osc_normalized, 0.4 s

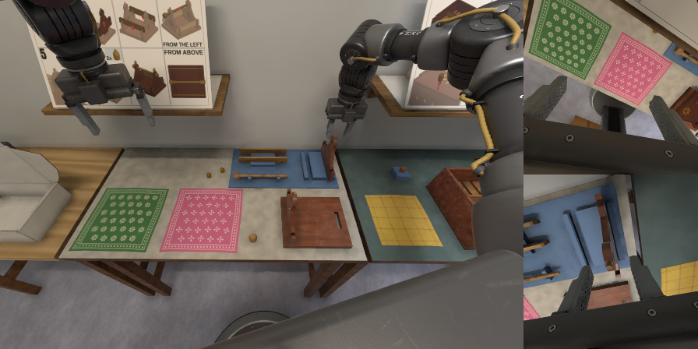R 613 -421 181, -1 0 -100, -27 -96 0, 49. L 590 183 353, 0 0 -100, 0 -100 0, 110. Base. Head -15 50. Camera 125 -20 647, 62 -17 -77, -26 -97 0

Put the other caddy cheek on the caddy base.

[-0.008, -0.002, -0.283, -0.005, 0.005, 0.002, 0.30, 0.000, 0.000, 0.000, 0.000, 0.000, 0.000, -1.00, 0.000, 0.000, 0.000, 0.000, 0.000]
